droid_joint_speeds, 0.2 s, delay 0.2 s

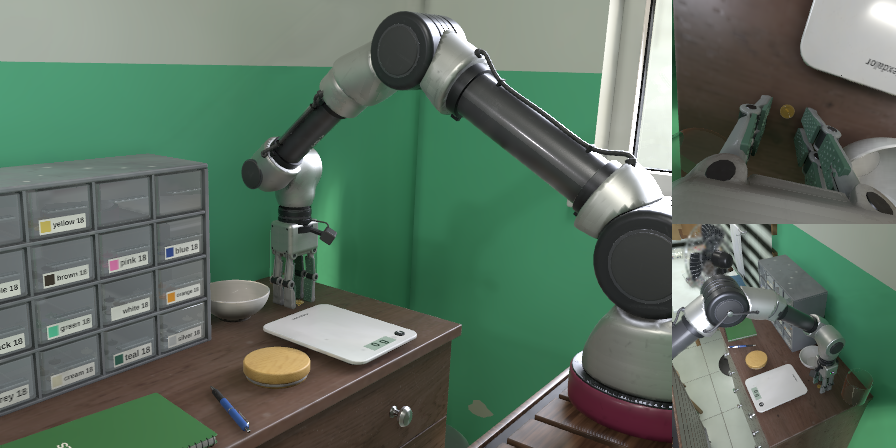R joints 1 52 78 0 50 -1, 934 -165 21, 0 0 -100, 0 100 0, 42. Camera 57 762 460, 62 -75 -23, -76 -65 2

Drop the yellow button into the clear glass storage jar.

[0.00, 0.00, 0.00, 0.00, 0.00, 0.00, 0.93]
